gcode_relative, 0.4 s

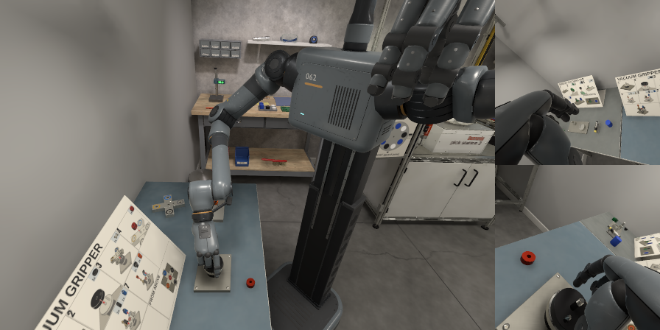R 486 -77 60, 0 2 -100, 49 87 2, 48, tips 17 2 124, 27 90 125, 6 43 70, -13 42 61. L 435 257 659, 0 0 -100, -100 0 0, 96, tips 17 13 122, 29 -106 123, 6 -107 125, -18 -107 121. Base. Camera 743 333 700, -59 -62 -51, -74 67 4

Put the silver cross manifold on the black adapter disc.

T1 G91 G1 X-0.4 Y-2.1 Z12.9
T1 M100 (middle) 0.0 0.1 1.5
T1 M100 (ring) 0.1 -0.5 3.3
